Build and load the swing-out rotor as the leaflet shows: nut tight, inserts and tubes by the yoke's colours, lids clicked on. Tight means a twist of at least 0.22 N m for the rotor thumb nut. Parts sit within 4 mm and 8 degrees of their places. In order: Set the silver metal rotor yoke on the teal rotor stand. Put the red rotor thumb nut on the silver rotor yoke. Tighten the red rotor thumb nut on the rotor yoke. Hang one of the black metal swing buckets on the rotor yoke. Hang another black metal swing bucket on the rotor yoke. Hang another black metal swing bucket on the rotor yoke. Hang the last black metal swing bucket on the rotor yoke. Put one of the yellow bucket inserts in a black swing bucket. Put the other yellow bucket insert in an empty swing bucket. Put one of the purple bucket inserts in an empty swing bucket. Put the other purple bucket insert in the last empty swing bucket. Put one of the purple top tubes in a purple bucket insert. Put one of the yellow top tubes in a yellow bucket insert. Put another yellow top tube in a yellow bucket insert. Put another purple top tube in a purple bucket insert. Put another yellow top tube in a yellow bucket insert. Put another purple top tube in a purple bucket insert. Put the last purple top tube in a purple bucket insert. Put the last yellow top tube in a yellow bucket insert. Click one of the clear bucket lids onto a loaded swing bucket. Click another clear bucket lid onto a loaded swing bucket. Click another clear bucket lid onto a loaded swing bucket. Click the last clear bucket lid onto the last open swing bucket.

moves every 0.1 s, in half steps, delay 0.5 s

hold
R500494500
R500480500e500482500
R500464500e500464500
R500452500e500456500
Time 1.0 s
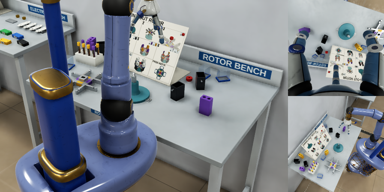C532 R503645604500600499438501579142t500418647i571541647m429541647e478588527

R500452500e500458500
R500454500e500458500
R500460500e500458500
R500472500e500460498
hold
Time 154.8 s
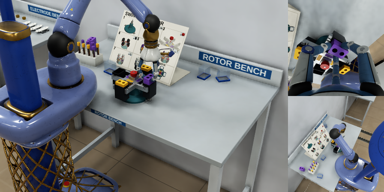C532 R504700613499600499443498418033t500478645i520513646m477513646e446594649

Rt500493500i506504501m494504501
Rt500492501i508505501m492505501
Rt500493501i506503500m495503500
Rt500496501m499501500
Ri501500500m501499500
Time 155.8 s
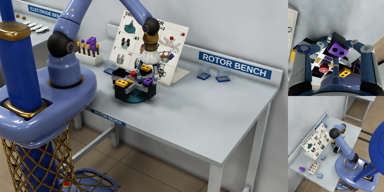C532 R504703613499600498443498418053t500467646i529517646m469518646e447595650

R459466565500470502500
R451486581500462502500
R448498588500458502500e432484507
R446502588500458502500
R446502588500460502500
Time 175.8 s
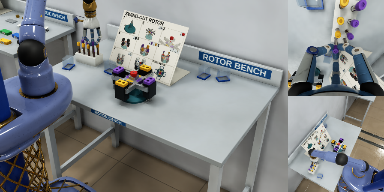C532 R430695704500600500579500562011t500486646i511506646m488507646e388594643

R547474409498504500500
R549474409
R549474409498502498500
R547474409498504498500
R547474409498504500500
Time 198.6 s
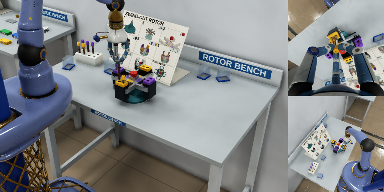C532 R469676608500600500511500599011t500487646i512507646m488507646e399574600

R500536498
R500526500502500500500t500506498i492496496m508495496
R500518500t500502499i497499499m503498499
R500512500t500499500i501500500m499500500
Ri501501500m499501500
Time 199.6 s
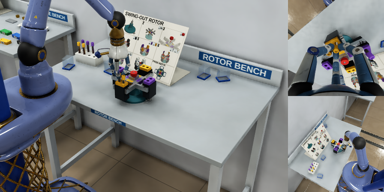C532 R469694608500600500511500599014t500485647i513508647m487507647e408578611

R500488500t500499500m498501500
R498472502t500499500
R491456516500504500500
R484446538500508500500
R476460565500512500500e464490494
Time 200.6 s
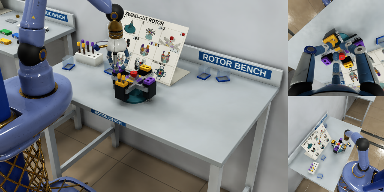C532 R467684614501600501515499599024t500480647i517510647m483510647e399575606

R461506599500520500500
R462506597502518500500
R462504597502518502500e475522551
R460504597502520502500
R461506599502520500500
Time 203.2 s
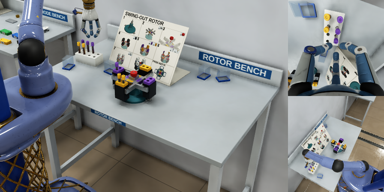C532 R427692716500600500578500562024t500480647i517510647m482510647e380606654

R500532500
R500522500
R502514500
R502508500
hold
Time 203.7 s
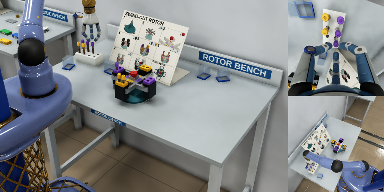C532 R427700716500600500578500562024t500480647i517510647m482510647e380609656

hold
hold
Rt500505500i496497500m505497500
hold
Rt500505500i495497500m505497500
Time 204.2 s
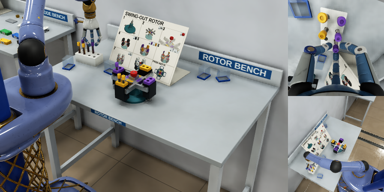C532 R427704716500600500578500562024t500480647i517510647m482510647e381611657

Rt500505500i495497500m506497500
Rt500505500i497499500m506497500
Rt500503498i496498497m505497497
Rt500506496i491495494m509495494
Rt500508494i487493492m512492491
R500492498t500508496i489494494m511493493
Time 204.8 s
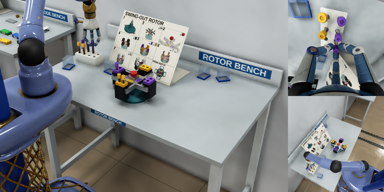C532 R427704716500600500578500562014t500485647i513507647m487508647e381611657

R500480498
R500462500m511494494e494490493
R500444500
R503432493500502502500
R512430481500506500500
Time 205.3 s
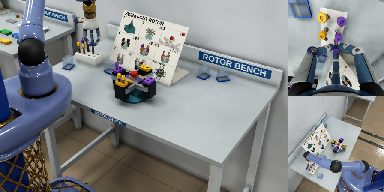C532 R427704716500600500578500562011t500486646i512507646m488507647e381611657

R522440462500510500500
R531452440498516500500
R542464423498520500500
R549472415498524500500e502462463
R550478411498524500500e502468465
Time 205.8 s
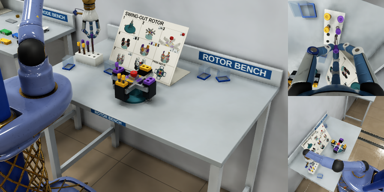C532 R428689714500600500580500560011t500486646i512507646m488506647e380604652

R549480409498524500500e506468464
R550478411498524500500e511470465
R550478411498524498500e513472466
R550478411498524498500e513474466
R548478411498524500500e515478468
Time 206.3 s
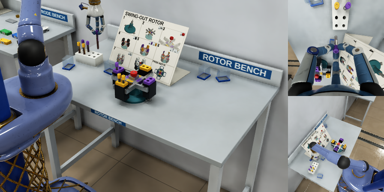C532 R439679694500600501590500544011t500486646i512507646m488506647e381593642

R550478411498522500500e516482472
R550478411498524498500
R550482411498526498500
R548488411498526500500
R544500420498524500500
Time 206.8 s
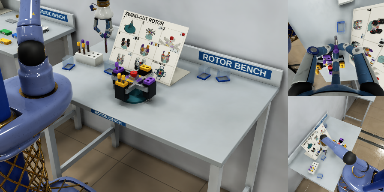C532 R451674672500600501597500525011t500486646i512507646m488506647e384586633

R535516439498522500500
R522524462498518498500
R511524483498512498500
R503516493
R500508498500502500500
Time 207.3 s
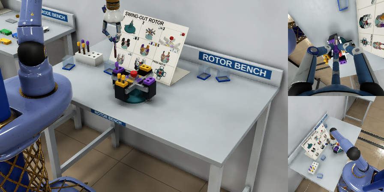C532 R466670645500600500600500500011t500486646i512507646m488506647e391581625

hold
hold
Ri490493495m511495494
hold
hold
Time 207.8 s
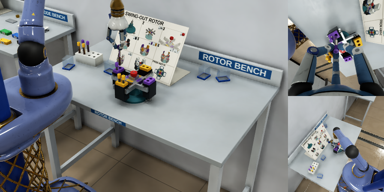C532 R469675640500600499599500490011t500486646i512507646m488506647e394583627

R500508502500500498500
R500516502
R500524500
R500530500e504512518
R500538500
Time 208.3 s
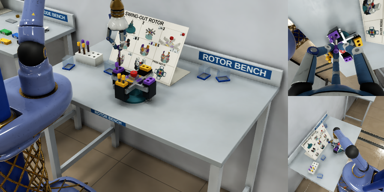C532 R468675640500600499599500489011t500486646i512506647m489507647e394583627

R500544500
R500544500
R500542500
R500534500
R500526500t500506498i492496496m508495496
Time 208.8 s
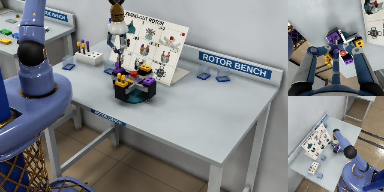C532 R469681640500600499599499489011t500486646i512506647m489507647e394584630

R500518498t500502499i497499499m503498499
R500510498t500499500i501500500m499500500
R500504500i501500500m499501500
Rt500498500i502501500m499501500
Rt500498500i502501500m498501500
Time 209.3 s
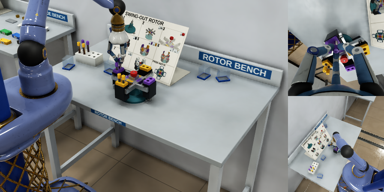C532 R469693640500600499599499490011t500486646i512506647m489507647e398588635

Rt500496499i503502499m497502499
R500500500t500497500i503502500m496502500
Ri502502500m497502500
R500498500
R500486500
R497472503
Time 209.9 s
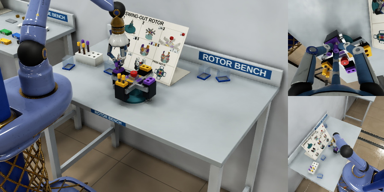C532 R469694640501600499599499489017t500483647i515507647m486508647e399589635

R487456515500496500500
R475448532500490500500
R459464556500484500500e459490493
R445484576500478500500e458500505
R439498584500476502500
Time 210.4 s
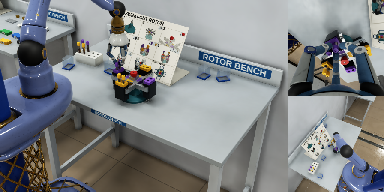C532 R469692640501600499599499490023t500480647i517509647m483510647e398587634

R440504581500476502500
R440506581500476502500
R438506582500476502500
R438506582500476500500
R438506582502476500500e472518523
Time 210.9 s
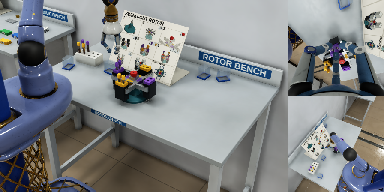C532 R458684654501600499600499504023t500480647i517510647m483510647e387585632

R438506582502476502500e473520525
R440506581500476502500
R440506581500476502500
R440506581502476502500
R440506581502476502500
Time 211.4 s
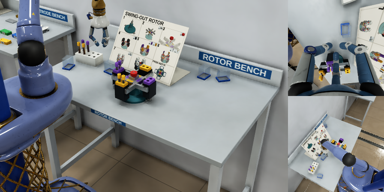C532 R443685674501600499597499524023t500480647i517510647m483510647e381587635

R445508576502478500500
R453512564502480500500
R465516547502482502500e491528523
R479518527502488502500
R492518512502492502500
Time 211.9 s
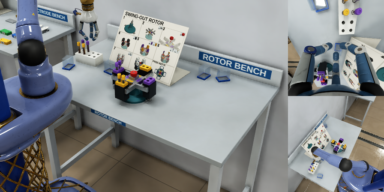C532 R427687697500600499589500546023t500480647i517510647m483510647e375594642

R498510502
hold
hold
hold
hold
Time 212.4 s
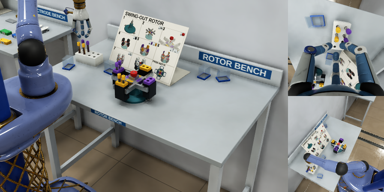C532 R415691713500600499579500561023t500480647i517510647m483510647e372602649

R500508500
R500520500
R500532500
R500540500
R500540500
R500532500
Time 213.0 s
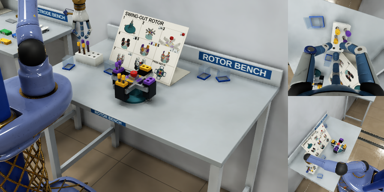C532 R415692713500600500579500562023t500480647i517510647m483510647e372602649

R500522498
R502514498
hold
R500502500
hold
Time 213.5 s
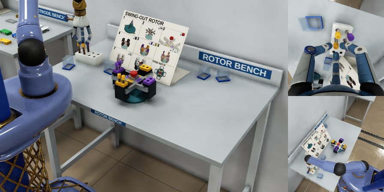C532 R415702713500600500579500562023t500480647i517510647m483510647e373606652

hold
Rt500503500i497499500m503498500
Rt500505500i495498500m505497500
Rt500505500
Rt500505500i495497500m505497500
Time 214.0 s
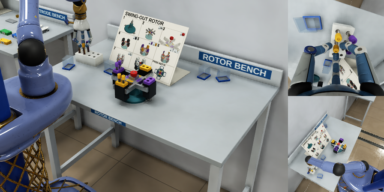C532 R415704713500600500578500562023t500480647i517510647m483510647e373606653

Rt500505500i495497500m505497500
Rt500502499i497498498m504498498
Rt500505497i493496495m508496495
Rt500508495i489494493m511493492
R500498500m511493493
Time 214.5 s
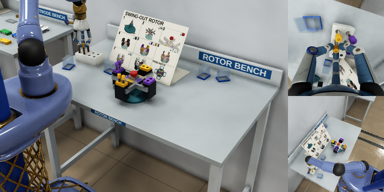C532 R415704713500600500578500562014t500485647i513508647m487508647e373606653

R500486500i489494494m511494494
R500472500
R500452500
R503434497
R514430489
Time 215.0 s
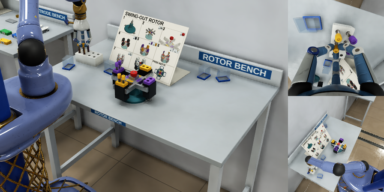C532 R415704713500600500578500562011t500487646i512507646m488507646e373606653

R526434478e505474478
R547450461
R564464447498502498500
R576474438
R578480435500502500500
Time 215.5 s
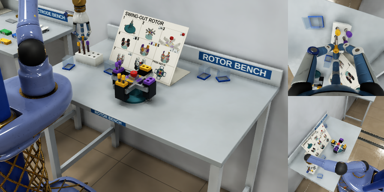C532 R416690712500600501579500562011t500487646i512507646m488507646e374600648

R580482435500502500500
R581482432e531484485
R580482435498502500500
R579482433
R581482432500502498500
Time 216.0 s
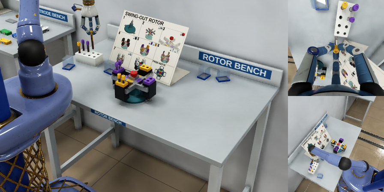C532 R433681698500600501579500561011t500487646i512507646m488507646e380592641

R580482435
R580482435500502498500
R580482435e540504495
R579482433500502500500
R577482433498504500500
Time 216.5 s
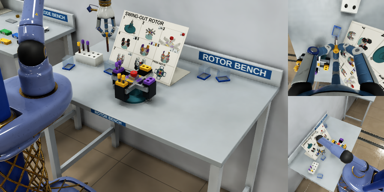C532 R455676679500600501580500560011t500487646i512507646m488507646e391588636

R580482435
R580484435500502498500
R579490433
R576498436
R564512447500502500500e549524501
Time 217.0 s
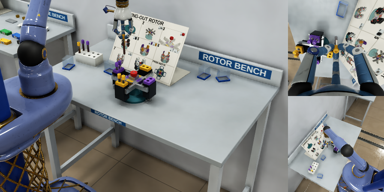C532 R477671661499600500582500558011t500487646i512507646m488507646e403589633

R545524463
R524526480500502498500
R508522492
R502512498
hold
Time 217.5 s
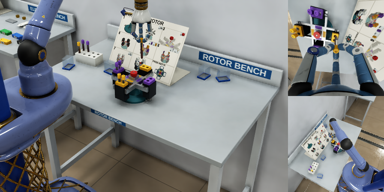C532 R496669645499600500582500557011t500487646i512507646m488507646e416592631

R500500500
hold
hold
R502508498
R502516498498500502500
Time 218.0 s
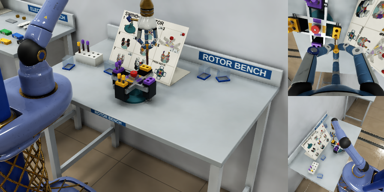C532 R501674641500600500583500556011t500487646i512507646m488507646e422595632

R502524498
R502530500
R500538500
R498544500
R500544500
R500542500
R500536500
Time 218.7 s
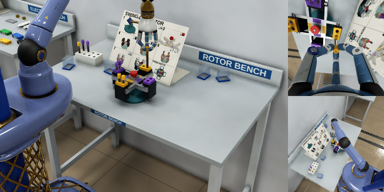C532 R501679640499600499583501556011t500487646i512507646m488507646e423597633

R500528500t500506497i492495496m508496496
R500518498t500502499i497498499m503499499
R500510498t500499500i501500500m499500500
R500504500t500499500i501501500m499501500
Rt500498500i502501500m499501500
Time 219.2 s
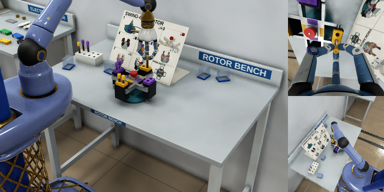C532 R501691640499600499583501556011t500487646i512507646m488507646e426601635

Rt500498500i502501500m498501500
R500500500t500496500i503502500m497502500
hold
Rm498501500
R500496500
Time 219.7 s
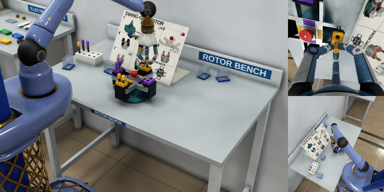C532 R501694640499600500583501556015t500485647i514508647m487508647e426601635

R500484500
R495470503
R483454514e474482502
R468448532
R446466553500498500500
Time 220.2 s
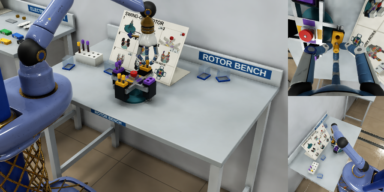C532 R501694640499600500583501556022t500481647i516510647m484509647e426601636

R433486566
R426498572
R426502572e444494517
R426504572500498500500e447496518
R424504572e450498515
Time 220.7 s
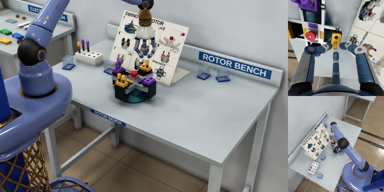C532 R496684645499600500583501556022t500481646i517510647m483509647e418596636

R426504572500498502500e454500514
R426506570500496502500
R426506572
R426504572
R426504572500498500500
